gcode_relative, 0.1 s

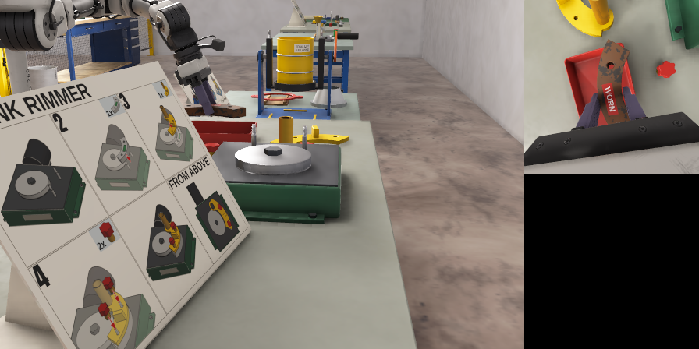R 626 112 94, 36 0 -93, 0 -100 -1, 40. Base. Camera 929 -1251 369, -12 94 -31, 99 13 -1

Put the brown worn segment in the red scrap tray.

G91 G1 X-6.1 Y7.5 Z-2.5 A-0.2 B-0.3 C-0.2 S29.8
